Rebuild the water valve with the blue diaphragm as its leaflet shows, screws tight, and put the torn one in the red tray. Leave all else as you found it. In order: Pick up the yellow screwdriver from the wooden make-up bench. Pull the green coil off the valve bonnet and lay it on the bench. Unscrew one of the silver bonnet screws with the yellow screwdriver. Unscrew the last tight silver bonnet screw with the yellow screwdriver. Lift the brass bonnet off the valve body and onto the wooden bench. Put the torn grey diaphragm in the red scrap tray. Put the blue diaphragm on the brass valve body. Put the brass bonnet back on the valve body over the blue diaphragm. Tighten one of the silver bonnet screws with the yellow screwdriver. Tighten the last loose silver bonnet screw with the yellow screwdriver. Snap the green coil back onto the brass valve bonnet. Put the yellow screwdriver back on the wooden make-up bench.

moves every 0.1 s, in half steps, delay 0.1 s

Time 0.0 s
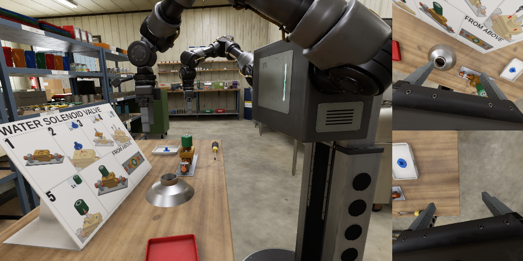C514 R491544544500600500491500600110e546453564 L463535413500600500491500600110e507440369

hold
R500496500 L500496500
R500486500e500486500 L500486500e500486500
R500472500e500472500 L500472500e500472500
R502460499e500460500 L502460499e500460500
R502450499e502454499 L502452499e502454499
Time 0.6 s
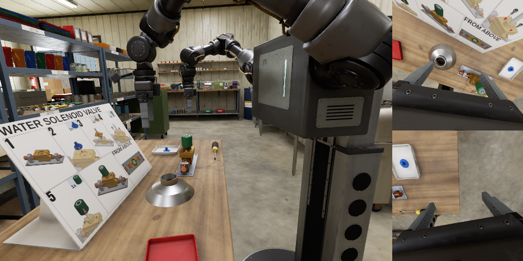C514 R491540545500600500491500600110e546450563 L463530413500600500491500600110e507437369

R500446500e503452498 L500446500e504452500
R499454498e502458499 L500454500e503458501
R499460498e500460500 L500460500e500460500
R500460500e500460500 L500462500e500460500
R500458500e500458500 L499458498e500458500
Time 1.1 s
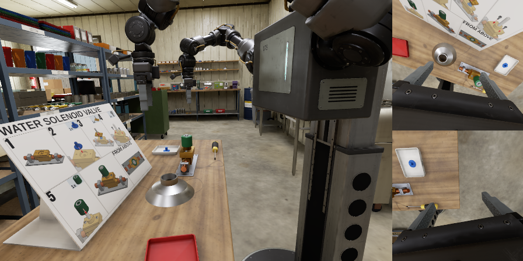C514 R491527544500600500491500600110e546438563 L463518413500600500491500600110e508425369

R502458499e500458500 L502458499e500458500
R502458499e500458500 L502458499e499458498
R500458500e500458500 L502458499e500458500
R500460500e500460500 L500460500e500460500
R500462500e500462500 L500462500e498462501
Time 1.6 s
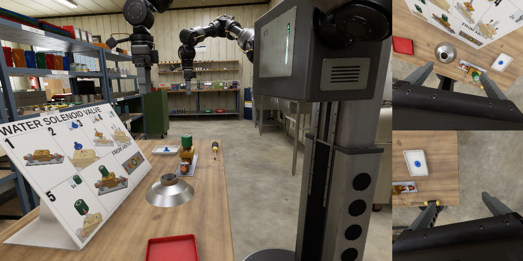C514 R491516545500600500491500600110e546426563 L463506412500600500491500600110e508414369

R500462500e500462500 L500462500e498462501
R500460500e498460501 L500462500e500460500
R502468499e497464502 L499470498e496464500
R501482497e497476502 L501482497e494476499
L500494500
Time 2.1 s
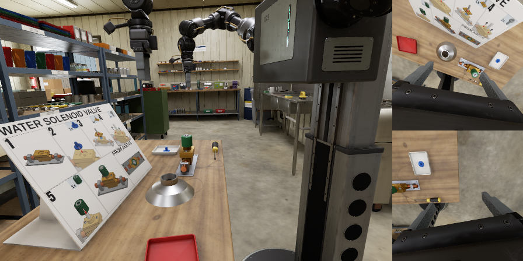C514 R492507544500600500491500600110e546416563 L463497412500600500491500600110e507403369

hold
hold
hold
hold
R519516507496502500460 L505500492500486500460
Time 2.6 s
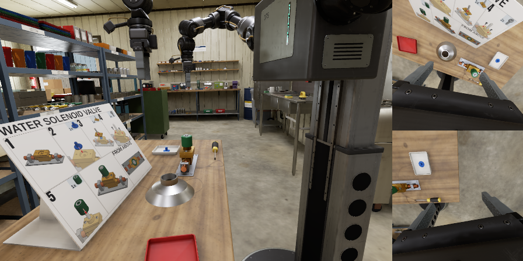C514 R491507544500600500491500600110e546415564 L463497413500600500491500600110e507402369

R539540509487504498460 L509504488498470501460
R552570493478502499460 L513508483498454501460
R556590472473498498462 L516510481498444501469
R546592441473490498500 L518514475498438501500
R532580419475484497500 L515514474499440503500
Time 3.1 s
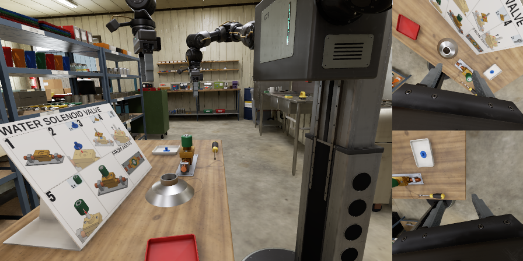C514 R503523541501599483491517598058e555432572 L466499409499600499455501589068e506403364

R518560418480484498500 L511512477499450503500
R510542433484486501500e496616509 L509510480500462500500
R507534446487486501500e498646501 L510508486500468500500e496504490
R504534441487484501500e485630491 L513506490499466503500e496506482
R508540422486478500500e470606481 L514508484499456503500e491510475
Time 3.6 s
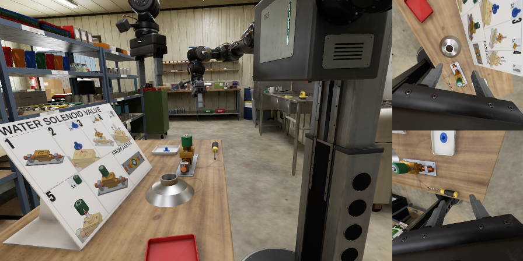C514 R506537523505594467477533592055e555461575 L469502403499600498423500564068e504405358

R500538394483468503500e448586473 L515512474501444502500e492512472
R497536377484462505500e433574464 L514514470501438502500e493512469
R496528376486458508500e419560456 L516514469499438503500
R497518377489454509500e407546449 L516512473499438503500
R500510378490450511500e398534441 L519514477499438503500
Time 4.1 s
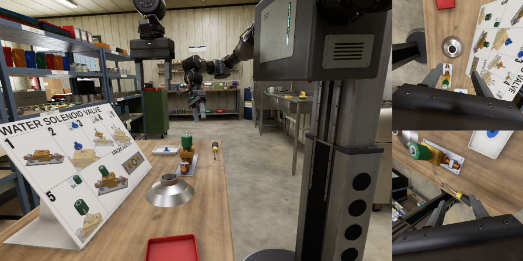C514 R506546493514590458448543574055e540484567 L473505397498600496401498516068e502408350

R501502384495446515500e392520432 L519514477501440502500
R501498391497442518500e389506423 L518514472501438502500
R500494406502442518500e391490419 L517514471499438503500
R503494421505444520500e396474416 L516514473499438503500
R499494437509444523500e401458413 L519512477501438502500
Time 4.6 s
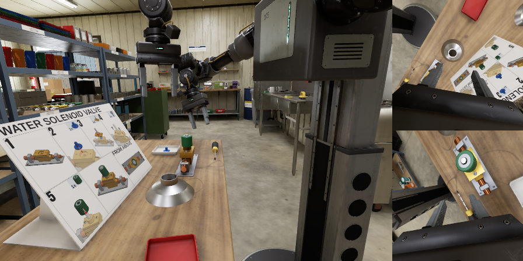C514 R506547465521591465413534536055e511488548 L478509390497600495409496460068e500412342

R497494453512446523500e410446412 L519512477501438502500
R490492464515446524500e418432409 L520512476500438504500
R484492474519446526500e426422407 L519512474500438504500
R478490488521448527500e438414407 L516512473499438503500
R476490496522454524500e450414408 L517514475501438502500
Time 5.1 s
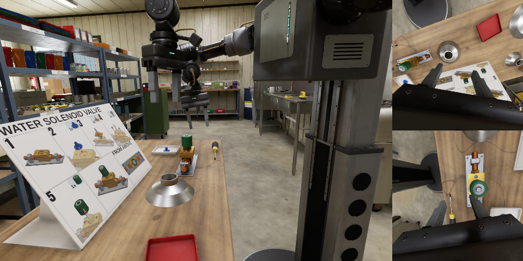C514 R504545454511599487401510490055e488473524 L483513384497600495446494416068e499416335

R479492501517466520500e469430430 L519514477502438503500
R486494504510480513500e481450453 L516514476500438504500
R493496504506490506500e492470476 L519514477499438503500
L519512477501440502500
R500500500 L517510478502440503500
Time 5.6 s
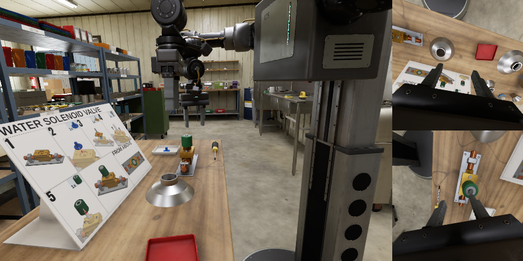C514 R499544455500600500405500468055e480457508 L487516377498600494501494400068e499420328

L517514475502438503500
L517514475502438503500
L517514475502438503500
L517514475499438503500e503508479
L517514475501436502500e506506480
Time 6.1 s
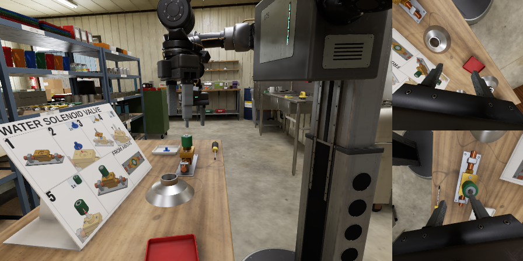C514 R499544455500600500405500468055e480456508 L492520370498600495555497417068e500424320

L519512477502438503500
L518512475501438502500
L518512475501438502500
L517514475501438502500
L517514475502438503500
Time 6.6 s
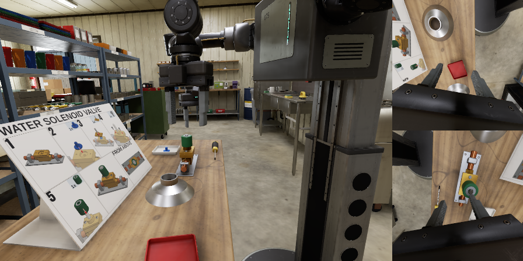C514 R500544455500600500405500468055e480456508 L496524364498600495592500461068e502427314

L518514475502440503500e510508475
L519514474501440502500
L519514474501438502500
L519514474503438501500
L517514475503438501500
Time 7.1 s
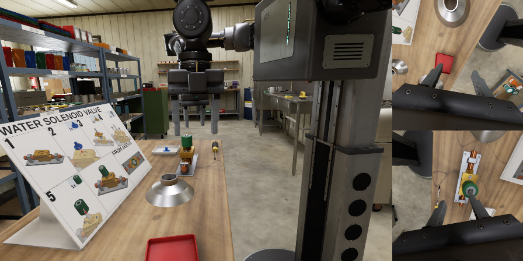C514 R500544455500600500405500468055e480456508 L501528357499600496598502518068e504430307

L519514477501438502500
L519512477501438502500e513508475
L520512478503440501500e516504473
L516510481503444501500
L509506488501466502500
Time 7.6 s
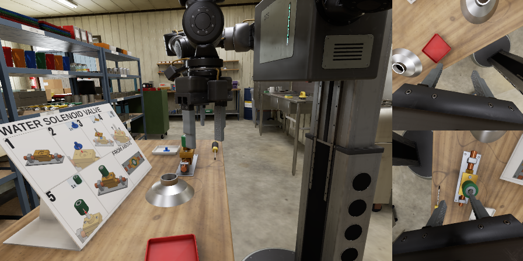C514 R500544455500600500405500468055e480457508 L506531351500600498573502568068e508433300

hold
hold
L501500502
hold
L503502498502494499500
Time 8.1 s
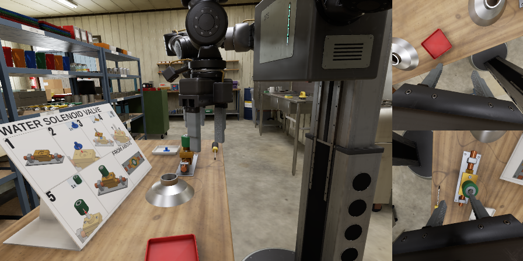C514 R499544455500600500405500468055e480456508 L507532350499600498566502575068e509434298

L509506488502472499500
L514512477503450501500
L516514473503440501500
L516512476503440501500
L511508484502456499500
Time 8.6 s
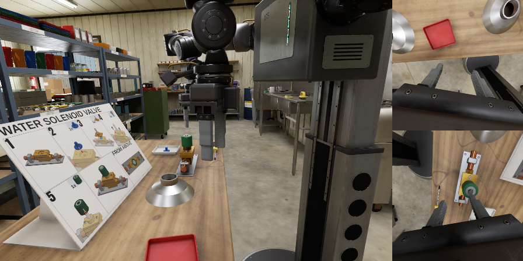C514 R499544455500600500405500468055e480457508 L510534345500600499534501594068e512437293

L508506490502474499500
L503504498500488500500
hold
L500500500
hold
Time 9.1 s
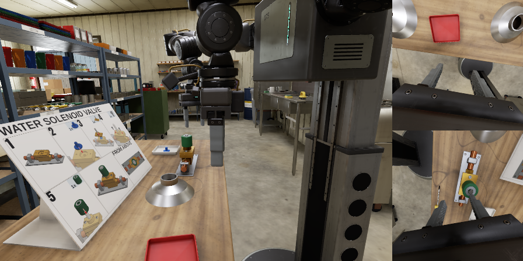C514 R499544455500600500405500468055e480456508 L511535343500600500517500599068e515438290

B500500499
B500500490
B500500476
R499500503 L499498503 B500500460
L499498506 B500500447
R501500504 B500500437
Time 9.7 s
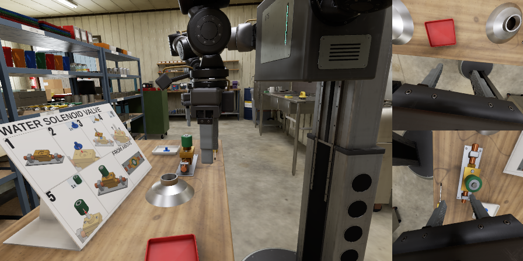C514 R502544461500600500403500475055e486456515 L506535349500600500524500597068e506438295

B500500433
R501500502 B500500433
L500500500 B500500436
B500500442
B500500453
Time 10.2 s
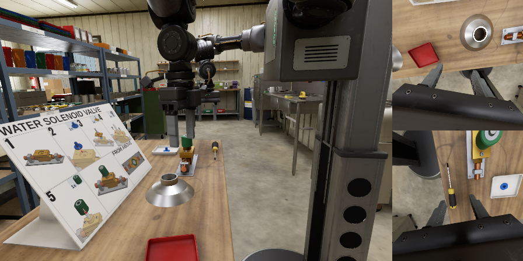C514 R515544483500600500400500499055e514457539 L492535374500600500547500588068e478438321

L501500498 B500500467
R500498497 B500500483
L501500496
L500500493
R499500497
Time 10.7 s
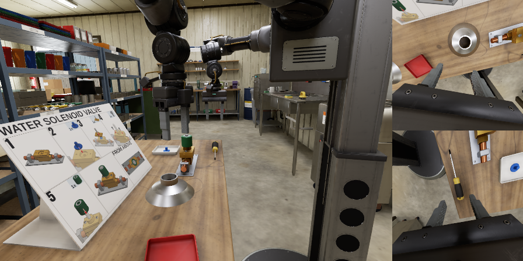C514 R523544491500600500400500510055e527456547 L488535385500600500556500583068e468438334

hold
hold
L501500503
hold
hold
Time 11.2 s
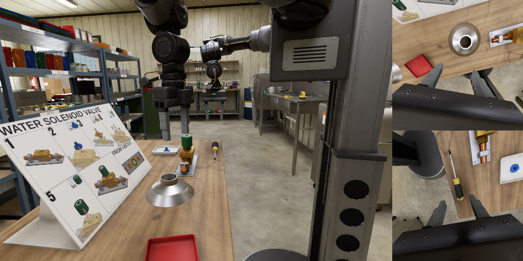C514 R523544491500600500400500510055e527456547 L488535384500600500556500583068e469438334

hold
hold
E503500
E521503
E551506
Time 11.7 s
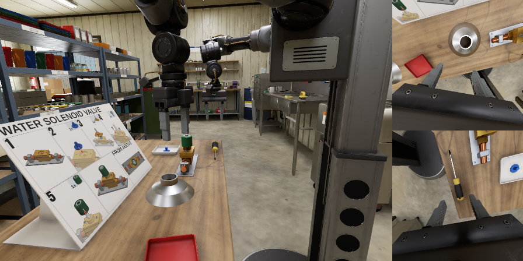C514 R523544491500600500400500510055e527456547 L488535384500600500556500583068e469438334

E583510
E603513
E604513
E585511
E552507
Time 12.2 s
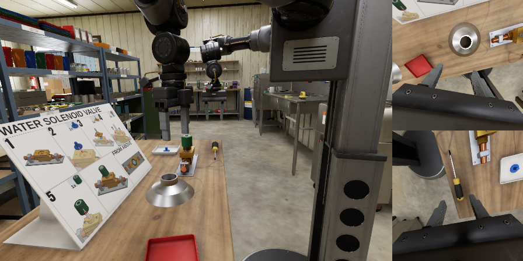C514 R523544491500600500400500510055e527456547 L488535384500600500556500583068e469438334

hold
hold
hold
hold
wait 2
R500518500e496504495
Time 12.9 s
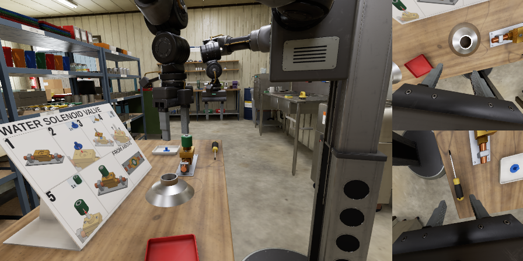C514 R523544491500600500400500510055e527456547 L488535384500600500556500583068e469438334

R500540500e495506493
R500566500e490518487
R499580503e494540491
R500582504e502556499
R502574506
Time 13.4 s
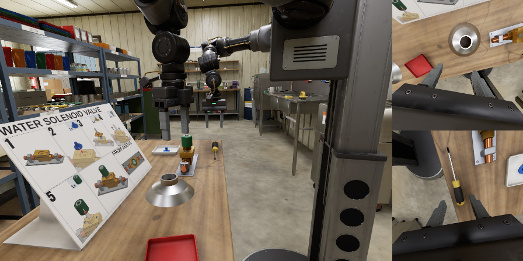C514 R522557491500600500400500510055e525461545 L487535384500600500556500583068e469438334

R503552503
R503534501
R500516500
hold
hold
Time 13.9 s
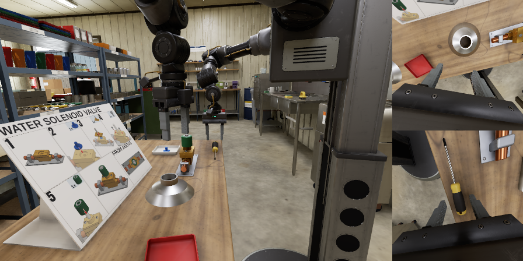C514 R523569491500600500400500510055e526472545 L488535384500600500556500583068e469438334

hold
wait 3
R500506485
R500514472
R498526473498498501500
R498536484
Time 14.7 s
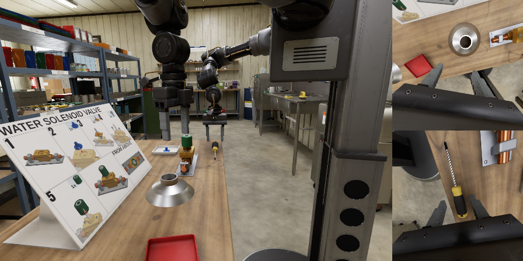C514 R523571489500600500400500510055e525473542 L488535384500600500556500583068e469438334

R501544491
R501544497
R500534500
R501524502
hold
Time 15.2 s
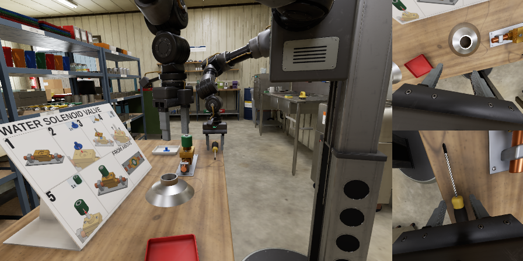C514 R522581486500600499400500509055e526482540 L488535384500600500556500583068e469438334

R500504500
hold
hold
R500500500500500500460
R500500500500500500460
R500500500500500500460
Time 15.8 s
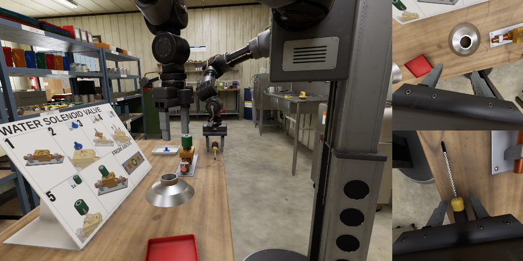C514 R522583486500600499400500509052e526483540 L488535384500600500556500583068e469438334

R500498500500500500460
R500498500500500500470
R500500500
hold
hold
R500478500
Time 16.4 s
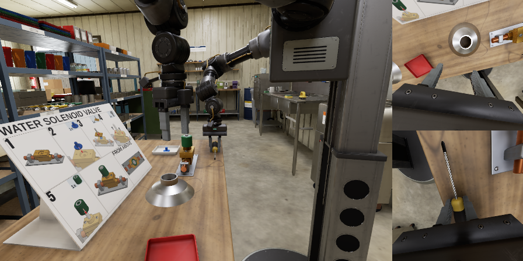C514 R522583486500600499400500509027e526484540 L488535384500600500556500583068e469438334

R501454502e490462502
R500432515e494442513
R500418532e506426532
R499416552500500500500
R501422566
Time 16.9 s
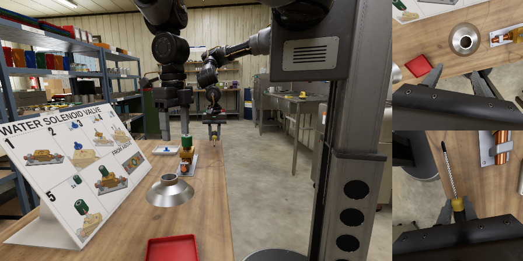C514 R522567491499600499400499509027e526472544 L487535384500600500556500583068e469438334

R499424574
R498426572
R498430565
R498440555
R497456542
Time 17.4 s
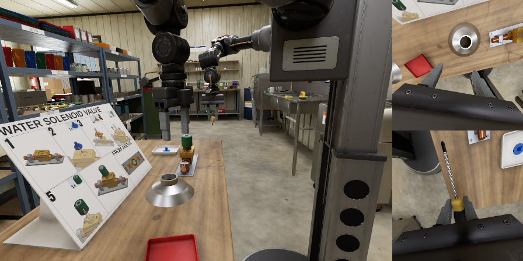C514 R522548509499600499400499509027e540454560 L488535384500600500556500583068e469438334

R498472529
R499486513
hold
hold
hold
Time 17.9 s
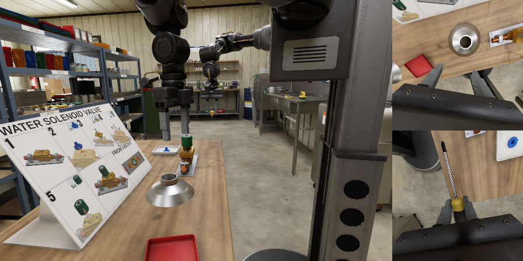C514 R522542514500600499400500509027e546449564 L488535384500600500556500583068e469438334

hold
L501504519500506500500
L502508542500512500500
L501514566500518500500
L503516587500522500500
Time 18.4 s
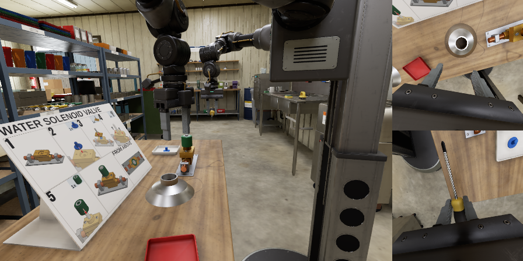C514 R522542514500600500400500509027e546449564 L488537390500600500561500579068e467439339

L504518595500524500500
L505518599500526500500e490510610
L507518598500526500500
L508518602501528502500
L510518600503526501500
